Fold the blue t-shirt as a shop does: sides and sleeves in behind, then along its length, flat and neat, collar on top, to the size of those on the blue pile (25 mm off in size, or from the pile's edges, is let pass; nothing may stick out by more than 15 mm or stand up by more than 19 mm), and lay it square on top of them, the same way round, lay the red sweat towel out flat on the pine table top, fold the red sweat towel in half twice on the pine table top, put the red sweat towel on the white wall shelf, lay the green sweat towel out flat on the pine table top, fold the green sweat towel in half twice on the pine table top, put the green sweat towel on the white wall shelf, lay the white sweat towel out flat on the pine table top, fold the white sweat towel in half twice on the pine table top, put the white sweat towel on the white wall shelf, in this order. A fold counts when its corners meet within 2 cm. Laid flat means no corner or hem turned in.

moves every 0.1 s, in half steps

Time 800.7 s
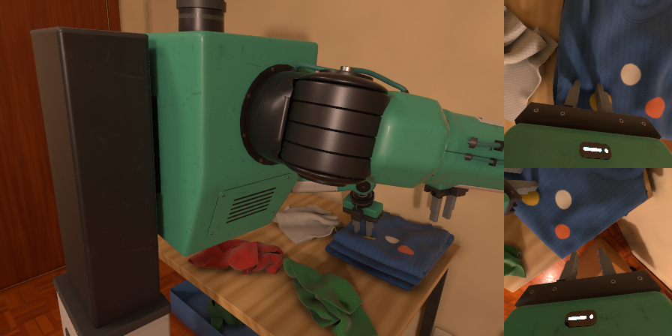C518 R629605462503600502593497537038e615536368 L590632491524594525573500431030e485591491

R493492495499510502500 L498488499499500502500
R490486489499516502500 L496474498
R485480480497526503500 L495460498
R480476476497534503500 L491452496497500501500
R480476476499536502500 L487450494496500505500
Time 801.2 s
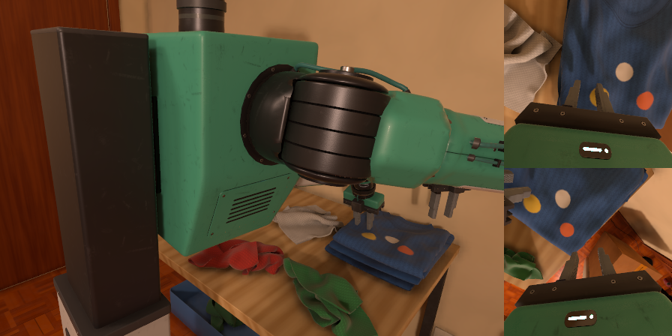C518 R626601457501600500599499515038e616535365 L589623490522595523573500431030e486590492

R480478476499536502500 L485450495495500507500
R481478479499538502500e504492486 L481452494493500506500
R480480480499536502500e504490486 L475456493492500508500
R483482479500536500500 L466458494492500509500
R481482479500538500500 L461458494492500509500
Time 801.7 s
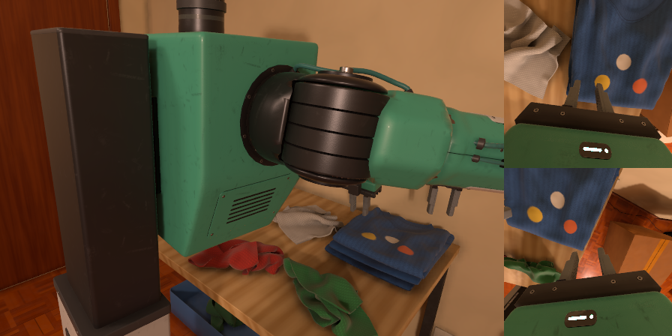C518 R621596452500600500598500480038e617533358 L583611488515597516572500431030e487587495

R480482480500538500500 L458460492491500507500
R482484481500536500500 L453460493490500509500e488492517
R482488481500536500500 L447462492492498509500e486480533
R485488480499536502500 L444464493492498509500e479470548
R484488482499536502500 L438466493492500509500e472468553
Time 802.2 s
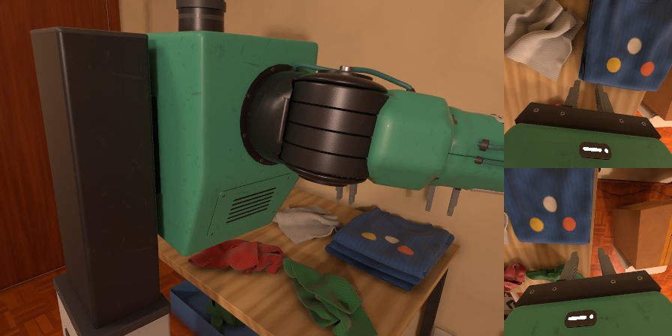C518 R617592446500600500585500447038e618533353 L569601486508599508573500431030e482584502

R483488484500536500500 L436468492492500509500e471466553
R486492487500530500500 L442474492492500508500e472468544
R491494490500520500500 L457482494493500506500e478472536
R493498495500510500500 L477492497e489484519
Le499494506
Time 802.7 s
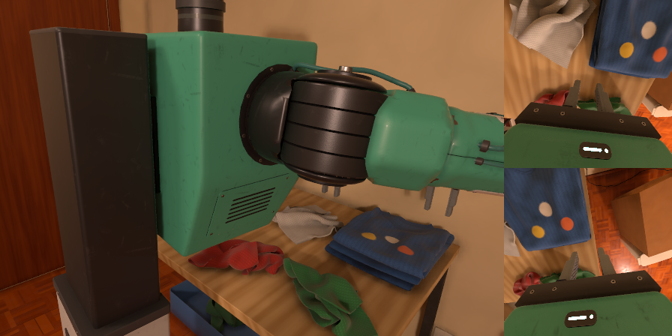C518 R615591444500600500573500431038e618533350 L559597485503600504573500431030e476577513

hold
hold
L496498498
B498504501
B493512502
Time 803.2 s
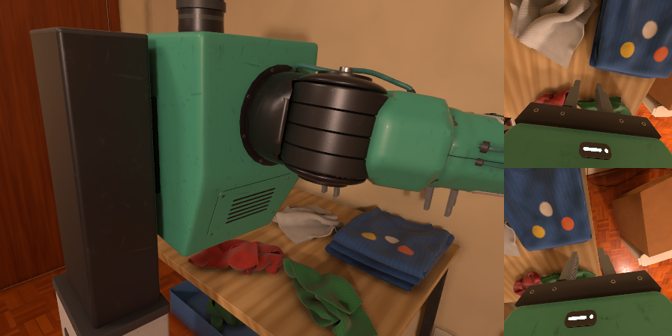C518 R614592444499600500573501432038e617533350 L558597485503600504573501431030e475577513

B488521502
B484529504
B480537505
B476543506
B472549507
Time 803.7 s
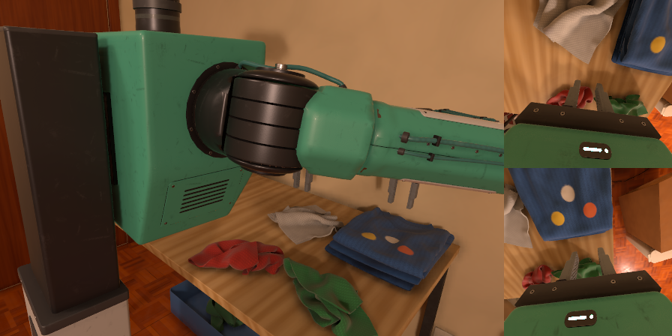C518 R592592454499600500574500433038e599533359 L535597494503600503574500433030e454577520

B470553507
B469556508
B467559508
B466560508
B466560509
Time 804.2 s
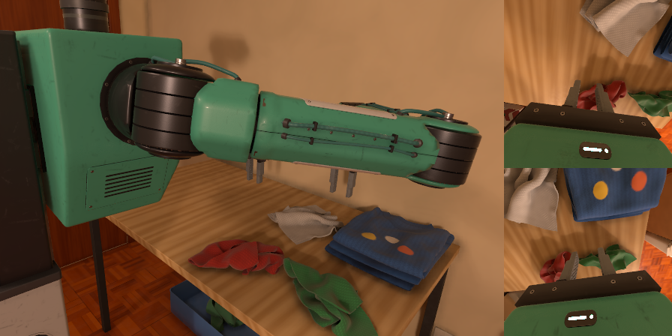C518 R555592470499600500576500435038e566533375 L497597508503600504576500435030e417577531

B468557509
B470554508
B472551507
B475545506
B478538505
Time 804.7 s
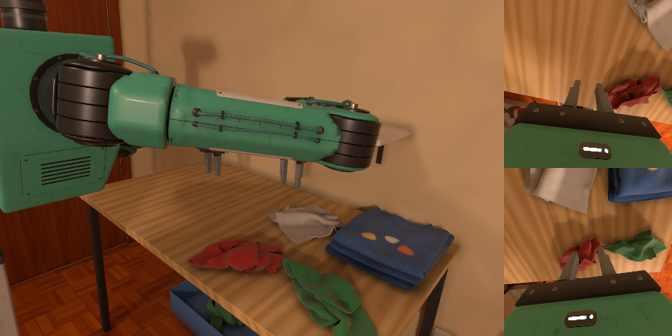C518 R523591483500600500578500437038e536533389 L463597519503600503578500437030e382577540

B482531504
B487524504
B492515502
B496507501
hold
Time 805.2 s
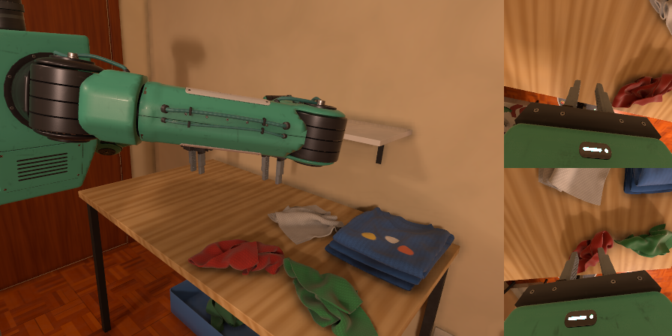C518 R512591487500600500578500438038e523533394 L452597523503600503578500438030e368577543

hold
hold
hold
hold
hold
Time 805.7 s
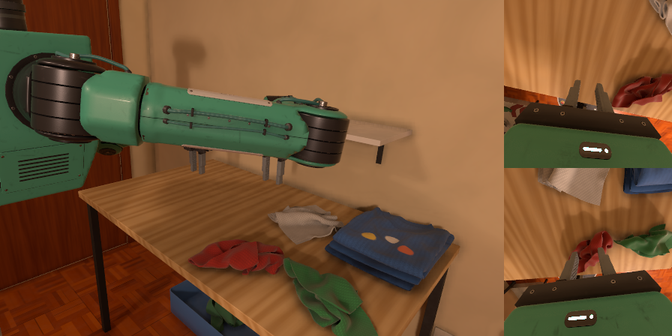C518 R512591487500600500578500438038e523533393 L453597522503600504578500438030e368577543

hold
L498498499
R498490499e500494504 L498490499e502490501
R496474498e500478504 L498474499e502476501
R496458498e500464504 L496458498e503462499
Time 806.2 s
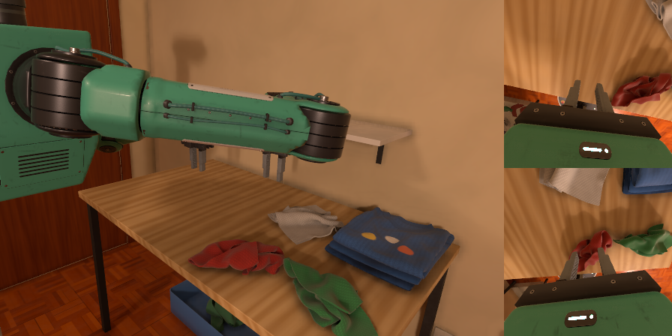C518 R513588487500600500578500438038e523530393 L453593522503600504578500438030e368574543

R496448498e499458506 L496448498e503456499
R498446499e499456506 L498448499e504454500
R498452499e499458506 L498454499e504456502
R498460499e499462506 L498458499e502458501
R496466498e498464505 L497464501e500462500
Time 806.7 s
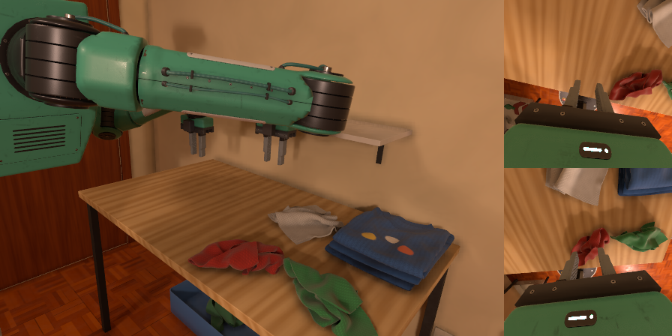C518 R513575487500600500578500438038e524518393 L453580522503600504578500438030e369563544

R496474498e498470505 L498474499e497466497
L496490498
hold
hold
R499496502
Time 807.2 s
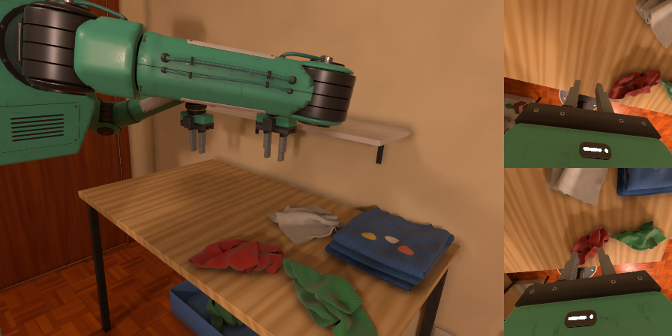C518 R513573487500600500578500438038e523515393 L453579522503600504578500438030e368559543

hold
R499498497500498500496 L497498492500504500506
R501504492500494504500 L499504478500510500500e505486509
R505514485501490507500 L502510461500520500500e508472517
R510522476500484511500 L502518444500530500500e514466519
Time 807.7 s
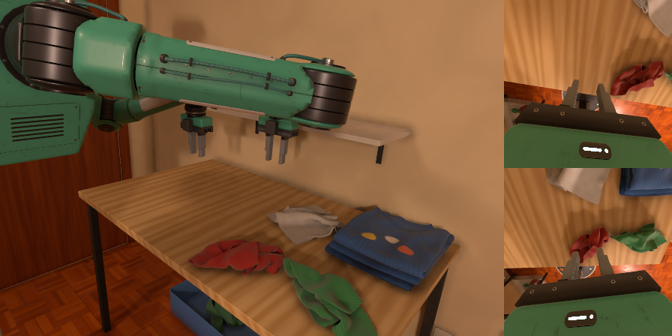C518 R514576485496600500582504443034e523516391 L453580516503600504571501429036e369556545

R513528471499480513500 L504524432500536500500e521462516
R510532472501480513500 L503526429499538502500e527460514
R508532473501480513500 L502528431499540502500e530466506
R505534474498480514500 L502532435500538500500e529488493
R504534476499480513500 L501534437500538500500
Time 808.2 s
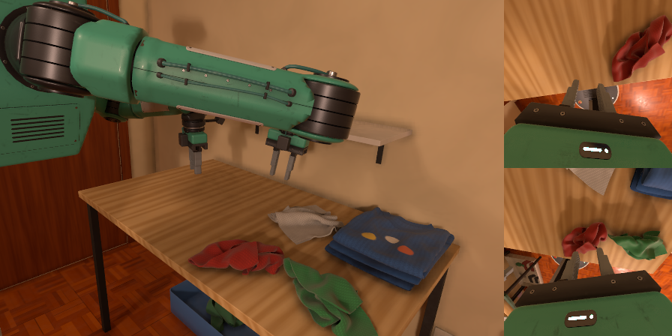C518 R517585477482598497590515459034e523520386 L455589498503600504541502409036e375548547

R500536476501478513500 L501534437499540502500
R497538477501478513500 L501536442499540502500
R496538479499480513500 L502538444500538500500
R493538482499480513500 L501540448500538500500
R489540484498480514500 L500540450499538502500
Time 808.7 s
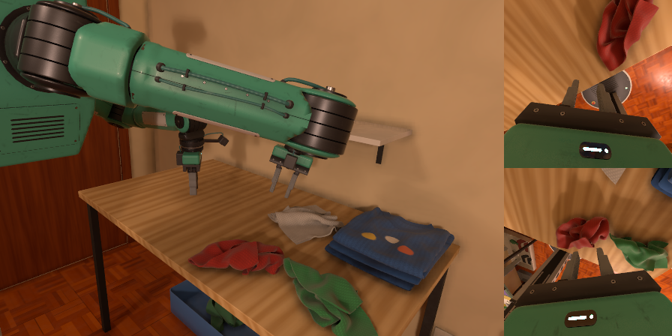C518 R516596471471595493594527478034e522526383 L456600482502600503505503400036e382551541

R487540485500480515500e494518508 L499542452500538500500
R484540487504478517500 L499544456500538500500
R481542488507478518500 L499546458502538501500
R480544487506478520500 L500548461503538499500
R480546487506478520500 L500552461503540499500e512522473
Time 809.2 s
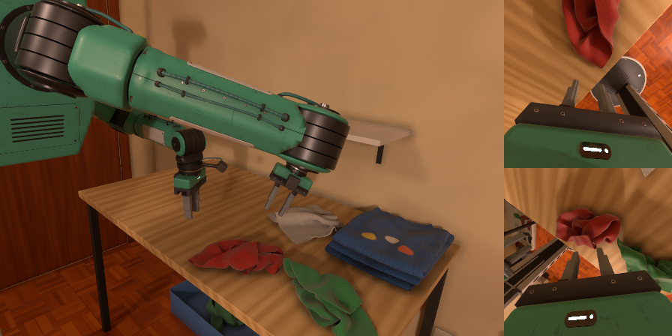C518 R512608468456589489590544499034e520532385 L456613471503600504469504405036e388555534

R478548486506478520500 L498556464503538499500
R476550485506478520500 L497560466503538499500
R473548486506478520500 L498560469503538499500
R475546487507480518500 L498556471502536501500
R478536490505484513500 L498544480502528501500
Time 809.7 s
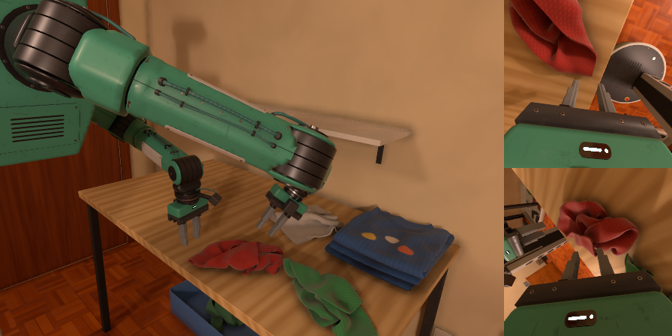C518 R506622464442580484578560519034e517542388 L457630462504600505438506422036e391560527

R485524494503488508500 L498528488501518498500
L498512495
R496500500
L496498498500500500500
hold
hold
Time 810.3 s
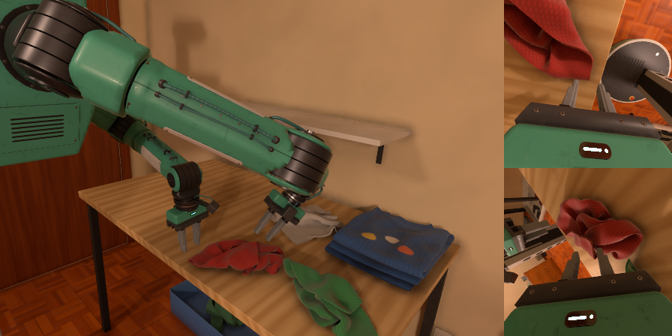C518 R505624464441579483576561522034e515544389 L457632461505600505434507425036e392561525

hold
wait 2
R496502500 L497502501
R496506500 L499508502
R493510501 L500514500500502500500
R491512500e497502512 L500516500
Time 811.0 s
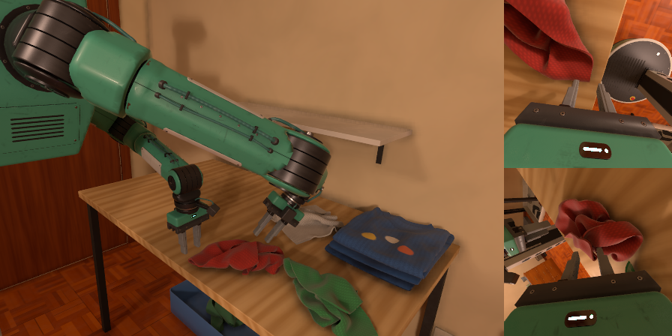C518 R504626464441579483576561522034e515545390 L457635461505600505433507426036e392562524

R490512498 L500516500
R492510499 L500518500
R490510498 L500518500500502500500
R488508497 L500518500
R486506496 L500518500
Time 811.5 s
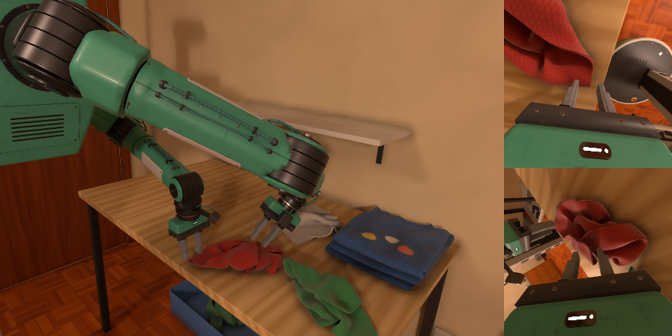C518 R502630463441579483576561522034e514546390 L458640461504600505432507427036e391563522

R486506496 L499518502
R485504495 L497518501
R483502495 L498516499
R481500494 L500514500
R480500496 L498512499
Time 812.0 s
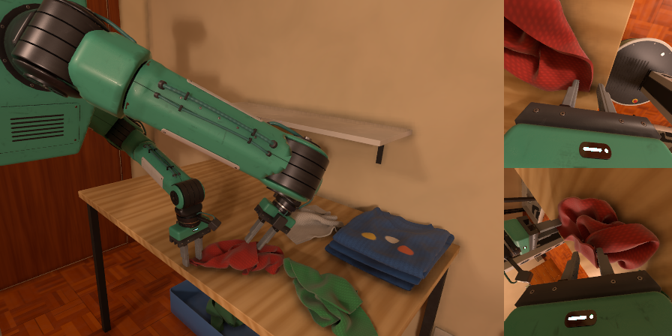C518 R498631462441579483576561522034e514547388 L458645461504600505432507427036e391565521

R482500496 L497508501
R486498496 L497506501
R492498499
hold
hold
hold
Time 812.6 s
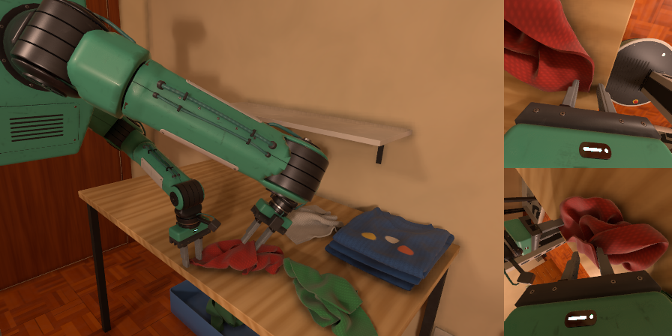C518 R496631462441579483576561522034e514547388 L458645461505600505432507427036e391566520

L496504500504500495500
L496504498508500492500
hold
hold
hold
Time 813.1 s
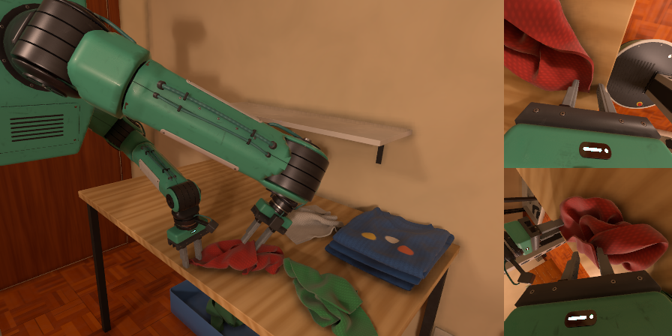C518 R496631462441579483576561522034e514547388 L458645461509599509433512427036e391566520

R498498499500500500492 L498502499500500500492
hold
R498498499500500500492 L496504498497500501492
hold
R496498500500500500492 L494504499500500500492
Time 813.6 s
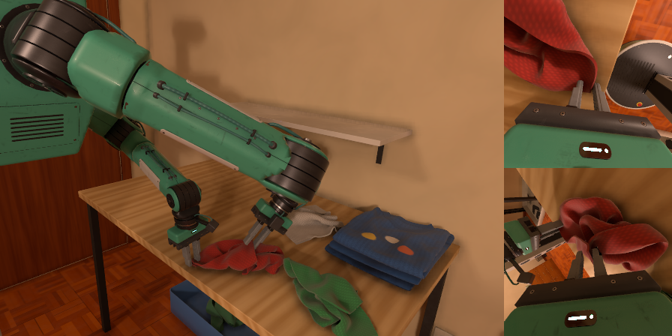C518 R496631462441579483576561522010e514547387 L458645461509599509433513427014e391566520

hold
R498498499500500500496 L494504499499500502494
hold
R497498501500500500497 L496506500499500502496
hold
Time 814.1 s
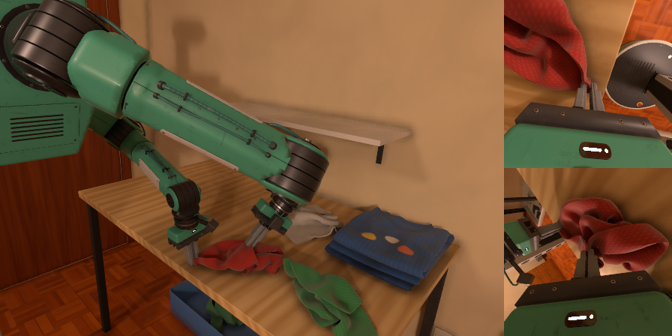C518 R496631462441579483576562522003e514547387 L458645461509599509433513427007e391566520

hold
hold
L494506499499500502497
hold
hold
R498496499
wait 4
R499484497503500499500 L494486504e504488511
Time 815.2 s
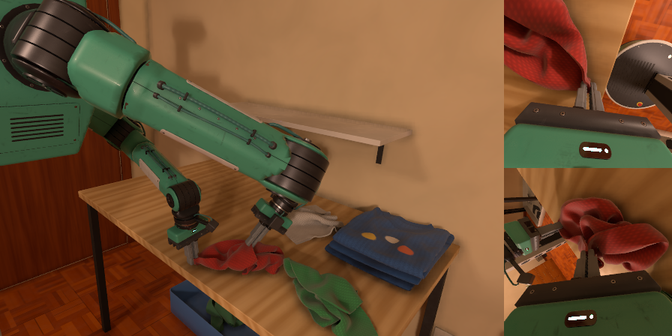C518 R496631462441579483576562522003e514547387 L458645461509599509433513427006e391566520

R499468493506502501500 L494462508
R498450490508504501500 L496432514
R493438491510504502500 L493412516
R492432492512504503500e514468463 L492406523500500500497
R490432493512504503500 L489408526
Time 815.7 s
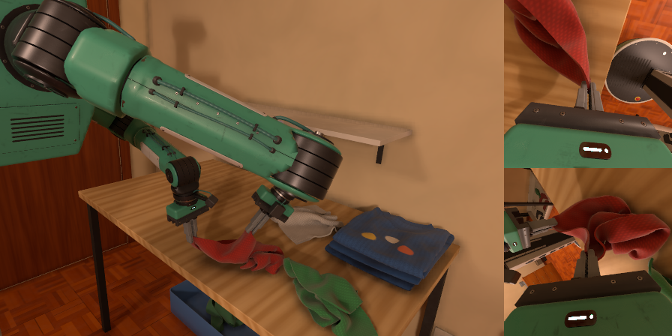C518 R496618460440579491576560525003e517541377 L457627465509599508433512427004e391558529

R486432496513504501500 L485412530
R480434500516502498500 L480414537e490454544
R474436504516502498500 L473418541e482452547
R468434508516504498500 L468420547503502499500
R463434514518504499500 L463422554
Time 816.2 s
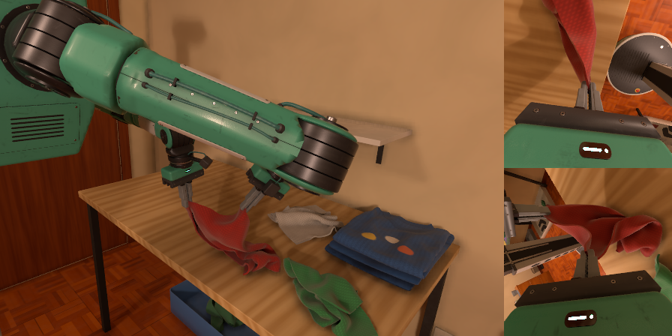C518 R490600460440580504577556530003e519534367 L452604475509599509432513428004e386546541

R461436516519504497500 L461426555
R459436519517504496500 L457426558
R458436521516502498500 L457426558
R457438525516502498500 L456430557
R456438527516504498500 L456430557
